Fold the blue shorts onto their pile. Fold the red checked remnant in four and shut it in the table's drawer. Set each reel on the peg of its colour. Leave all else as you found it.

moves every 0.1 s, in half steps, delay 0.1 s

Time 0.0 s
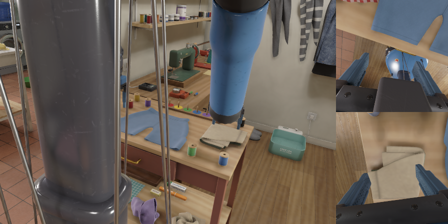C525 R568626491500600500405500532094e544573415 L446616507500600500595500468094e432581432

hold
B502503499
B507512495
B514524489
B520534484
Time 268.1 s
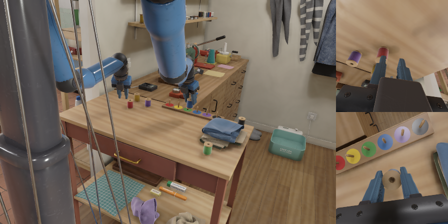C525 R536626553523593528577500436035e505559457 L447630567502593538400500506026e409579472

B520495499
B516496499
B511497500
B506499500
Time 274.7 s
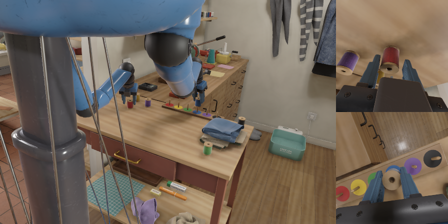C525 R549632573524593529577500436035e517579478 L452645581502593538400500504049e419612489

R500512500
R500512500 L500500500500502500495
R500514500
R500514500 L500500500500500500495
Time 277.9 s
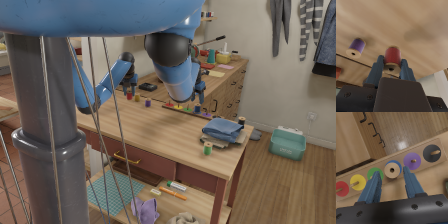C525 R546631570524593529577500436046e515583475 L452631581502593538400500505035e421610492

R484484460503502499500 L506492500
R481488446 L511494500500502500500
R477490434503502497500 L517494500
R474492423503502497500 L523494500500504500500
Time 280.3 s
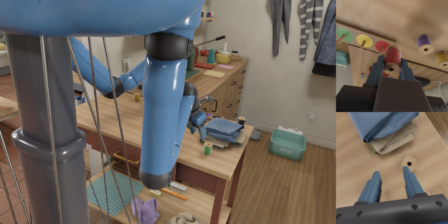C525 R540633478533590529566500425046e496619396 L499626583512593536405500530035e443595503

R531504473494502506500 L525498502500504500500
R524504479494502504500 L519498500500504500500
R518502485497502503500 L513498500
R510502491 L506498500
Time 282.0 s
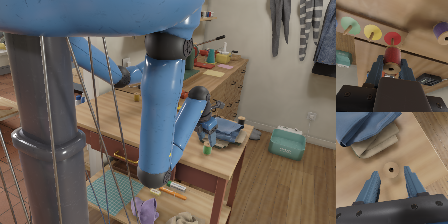C525 R548637473529593524565500424050e495619397 L508627591512593535406500534035e450584510

R507520505 L504504506
R506522506 L501506503
R506520506 L500508500
R507518505 L498510499
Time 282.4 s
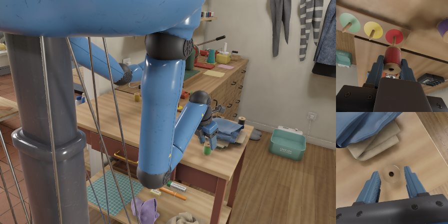C525 R549641474529593524565500424050e495619397 L510628593513593535406500534035e451582511

R505514504 L498510499
R503510503 L500506500
hold
hold
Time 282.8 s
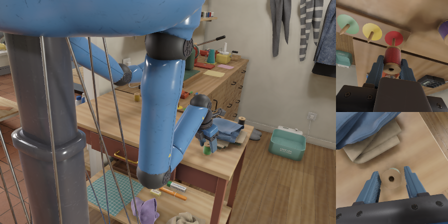C525 R550645475529593524565500424050e495619397 L509630593513593535406500534035e451583511

hold
hold
R500500500500500500495 L500502500
L500506500
R500500500500500500495 L500510500
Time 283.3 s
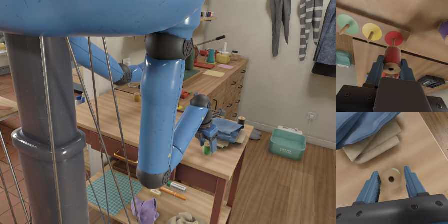C525 R550645475529593524565500424050e495619397 L510630593513593535406500534035e451583511

R500500500500500500495 L500512500
L500512500
R500500500500500500495 L500510500
L500510500
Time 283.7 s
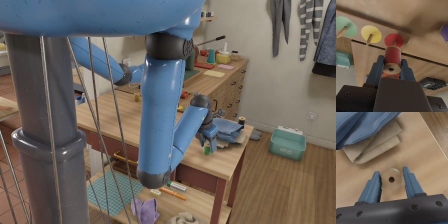C525 R550645475529593524565500424040e495619397 L510633593513593535406500534035e451583511

R499498497500500500495 L498514499
L498516499
R500500500500500500495 L500514500
L500514500
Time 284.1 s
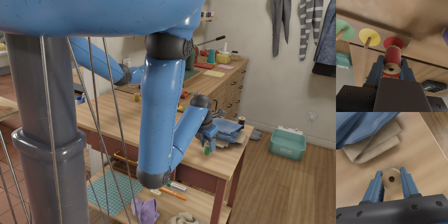C525 R550645475529593524565500424034e494619396 L509636593513593535406500534035e451583511

R500500500 L501514498
L501514498
R500500500500500500495 L500512500
L500510500
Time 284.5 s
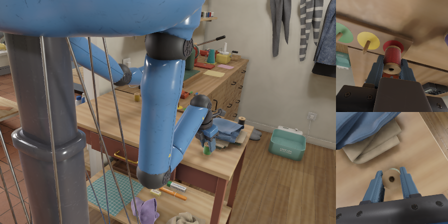C525 R550645475529593524564500424034e494619397 L510640593513593535406500534035e451583511

R500500500500500500504 L500506500
L500502500
hold
hold
R500496500 L500500500500500500515
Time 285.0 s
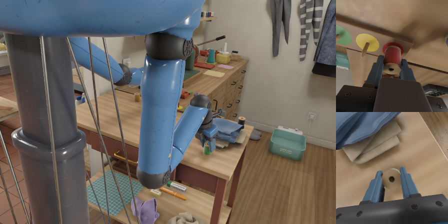C525 R550645475529593524564500424034e495619397 L510641593513593535406500534035e451583511

R498490499 L500500500500500500511
R498484499 L500500500
R499482497
R499482497
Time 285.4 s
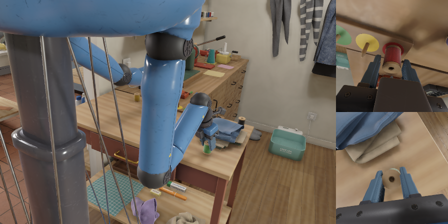C525 R550642475529593525565500424034e495619397 L510641593513593535406500534046e451583511

R498482499
R498482499 L499488496
R498486499 L498474493
R492490504 L496462488
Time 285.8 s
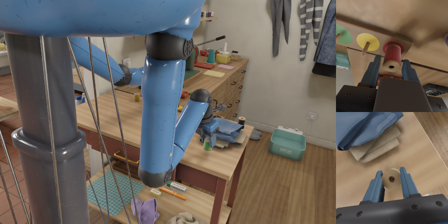C525 R549639474529593524565500424034e496619398 L510639593513593535406500534046e451583511

R486492510500498500500 L495454483
R476494519500496500500 L495458483
R467494527500494500500 L494470487
R459496532500494500500 L493484491
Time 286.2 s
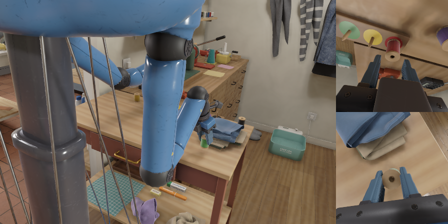C525 R545637477528593525566500425034e497619399 L509630589513593535406500534046e450586509

R454496539499494502500 L489494494500498500500
R453496543499492502500 L484500498
R453496543500492500500 L478502501500498500500
R456496542502494501500 L474500501500496500500
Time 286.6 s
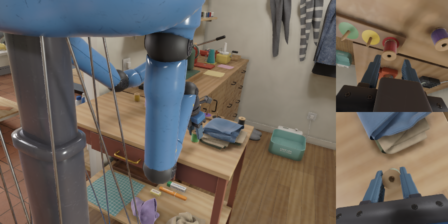C525 R536637486527593526570500428034e499620403 L506629588513593535406500533046e448589507

R459494543502494501500 L471500504500494500500
R465492549500494500500 L466502507500494500500
R473488558499494502500 L461502509500494500500
R479486571499492502500 L460502511500492500500
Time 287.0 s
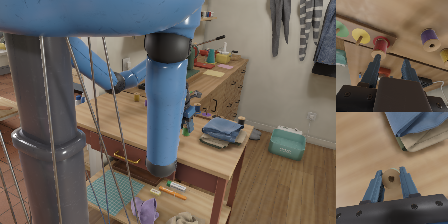C525 R527635497526593527573500432034e500619410 L499629589511593536404500529046e445591507

R484484581500492500500 L457502512500492500500
R489484590502494501500 L455502514499492502500
R494482595502494501500 L453502513499492502500
R497482597500494500500 L452502515500492500500
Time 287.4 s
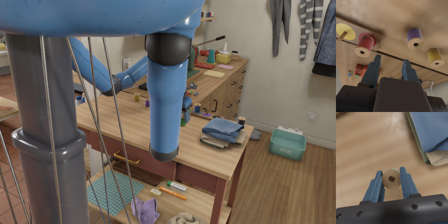C525 R524632515524593528576500435034e502617427 L489630592509593536403500523046e441594507

R501484594500494500500 L452502515500492500500
R503486588 L452502515500490500500
R503486580503496499500 L454502516500490500500
R508488573503496499500 L454502516500492500500
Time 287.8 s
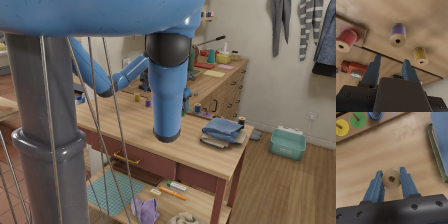C525 R525629538523593529579500438034e504608449 L477631596506593537401500516046e435596508

R510492567502496501500 L455502514500492500500
R513494566 L457502514500492500500
R514494567 L461500514500494500500
R514492567502498501500 L464500513500494500500
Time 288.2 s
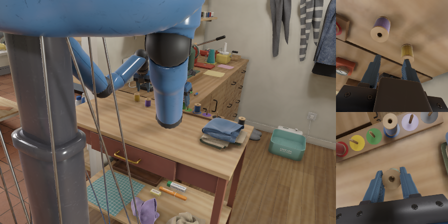C525 R527627551522593529580500440034e505602458 L469631599504593537401500511046e432597508

R514494562 L466500511500494500500
R512494555501498498500 L471500509500494500500
R511494546501498498500 L476500508
R511496536 L481500506499496502500
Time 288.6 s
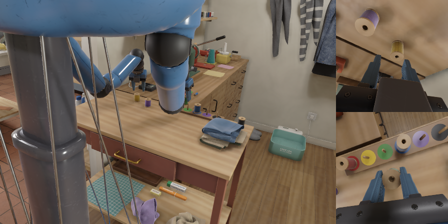C525 R529626564522593530581500441034e507593469 L462631602503593537400501506046e429597509

R508498526502498501500 L486500504
R504498514
hold
hold
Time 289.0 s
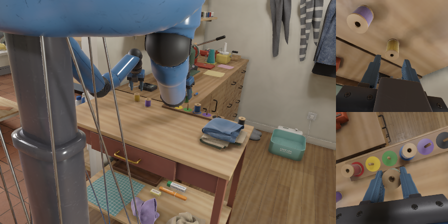C525 R531626569522593531581500442034e508587473 L460631602502593537400500505046e428597510

hold
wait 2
R504500508 L499502502500500500506
R509500518 L499504502
R512500526 L499504502
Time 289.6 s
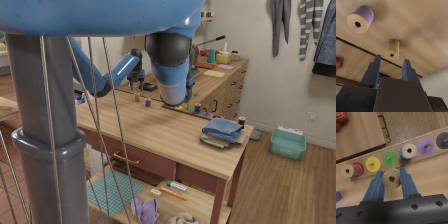C525 R531626570522593531581500442034e508587474 L460632602502593537400500505046e428597510

R513502528 L499506504
R515500531 L499512504
R513500528 L500516506
R510500520 L499520508
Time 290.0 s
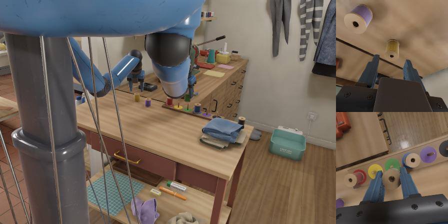C525 R534626576522593530581500442034e510580479 L460633603502593537400500505052e428597510

R507502515 L501522509
R504504508 L501526509
R501506503 L500526511
R498510499 L499526510
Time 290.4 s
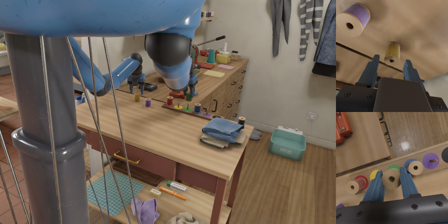C525 R536627580522593531581500442034e511574482 L460639605502593537400500505052e428596511

R498510499 L499524508
R501510498 L500518506
R501508498 L500512506
hold
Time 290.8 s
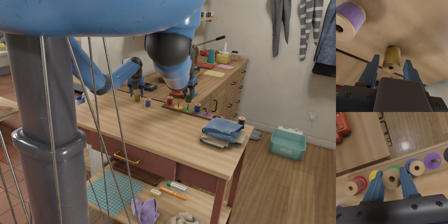C525 R536630580522593531581500442034e511574482 L460644607502593537400500505052e428595512

hold
hold
L501500498
hold
L501500498
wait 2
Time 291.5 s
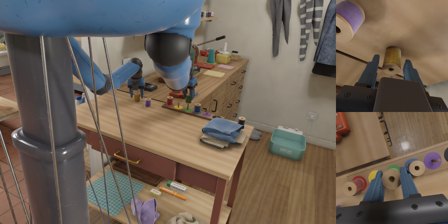C525 R536630579522593531581500442034e511574482 L460645608502593537400500505052e428595512

R500502500 L501498498502500501495
R500504500
R500508500 L500500500500500500495
R500510500
R500510500 L498498499500500500495
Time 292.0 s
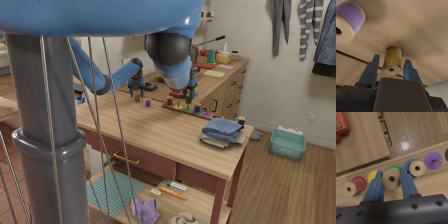C525 R536632580522593531581500442034e511574483 L460645608502593537400500505047e428595512

R498510499
R498512499
R501514498
R501514498
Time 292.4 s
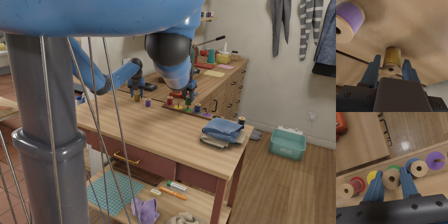C525 R536634580522593531581500442034e511574483 L460645608502593537400500505047e428595512

R500514500 L500500500500500500495
R500514500 L500500500500500500495
R500514500 L500498500501500498495
R500514500 L500498500501500498495
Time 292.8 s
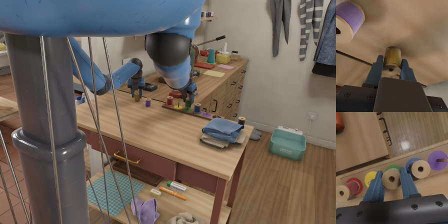C525 R536638579522593531581500442034e511573483 L460645608502593537400500505035e428595512

R498510499 L500500500500500500495
R498508499
R500508500 L500500500500500500495
L500500500500500500504
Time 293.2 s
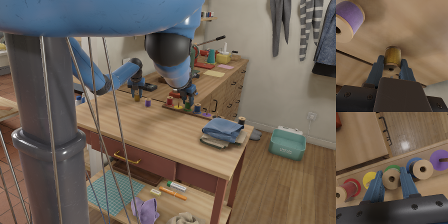C525 R536640579522593531581500442034e511572483 L460645608502593537400500505034e428595512

hold
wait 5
R500500500500500500514 L500492500
R500500500500500500507 L500486500
R500500500 L500478500
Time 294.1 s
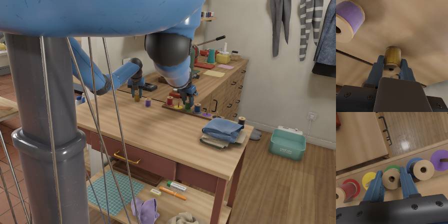C525 R536641580522593531581500442034e511572484 L460644608502593537400500505034e428595512

L498474499
R499502497 L500468500
R499500497 L500468500
R497490497 L500468500
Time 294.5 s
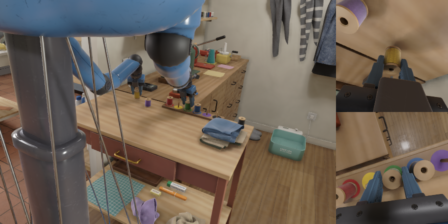C525 R536641579522593531581500442041e511572484 L460638608502593538400500505034e428595513

R494476494 L498468499
R492464487 L499470497
R491454484 L501474498
R491456484 L501480498
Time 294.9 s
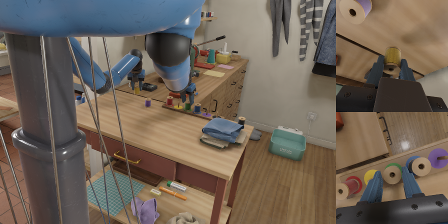C525 R535636578522593531581500442041e510577481 L460632608502593538400500505034e428594513

R494466487 L500484500
R500478487 L503490499
R511486487498502499500 L508494496
R524492481498504499500 L514494490500502500500
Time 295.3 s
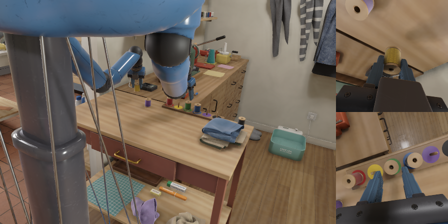C525 R534628575522593531581500442041e510582478 L460629607502593537400500505034e429593514

R534492476500506500500 L522494487500504500500
R544492471500506500500 L529496485500506500500
R553494470500506500500 L535496480500508500500
R556496467500508500500 L538496477500508500500
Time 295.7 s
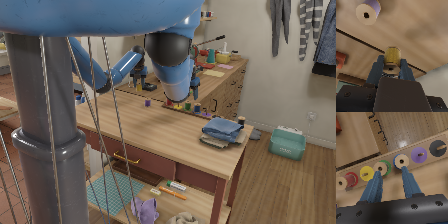C525 R541627570523593530579500439041e513585475 L464628605503593537400500508034e431594513

R559494466500508500500 L543496475500508500500
R561496465500508500500 L547496474500508500500
R561496465500508500500 L550496473500510500500
R558498468500508500500 L553496470500510500500
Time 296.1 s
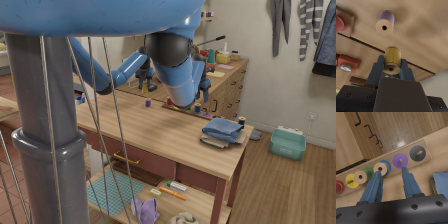C525 R555626562525593528575500434041e519589470 L475627599505593537401500515034e435594510

R555498471500506500500 L556496469500510500500
R552500472500506500500 L556498469500512500500
R550502473500508500500 L558498470498512499500
R552504474498508499500 L558496470498510499500
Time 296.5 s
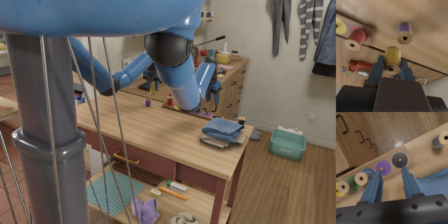C525 R566626556526593527572501431041e523590467 L486627593508593537402500522034e439594508

R556504473498508499500 L558496470501510498500
R557506471500508500500 L556498469501512498500
R557508471501508498500 L556498469500512500500
R556510473501508498500 L552496472500510500500
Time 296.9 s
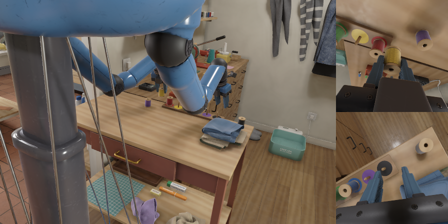C525 R578627550527593525568500426041e528590465 L498626587512593535405500530034e444593505

R556508475500508500500 L547496474500508500500
R553508476500508500500 L543498475500508500500
R546508478500506500500 L540498476500508500500
R540506482500506500500 L535498480500508500500
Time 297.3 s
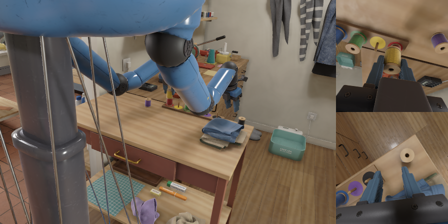C525 R590629545529593523563500422041e533589463 L509626581514593535407500537034e449591503

R538504484500506500500 L529498483501506498500
R528504487500504500500 L524498487501504498500
R519504490 L516498491500504500500
R508502494501502498500 L508498494
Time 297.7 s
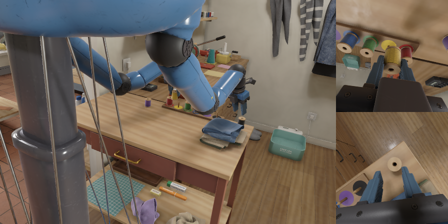C525 R598631541530593522560500420041e537588462 L516626577516593534409500541034e452590502

R503500499
R500500500500500500500
hold
R498498499500500500511 L499500502
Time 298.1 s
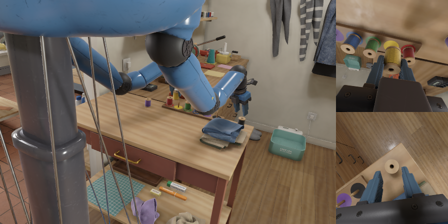C525 R600631540530593522559500419041e538588462 L517626576516593534409500542034e452590502

R500500500 L504500508
L508500513
R501504503 L512500521
R503506503 L513500528
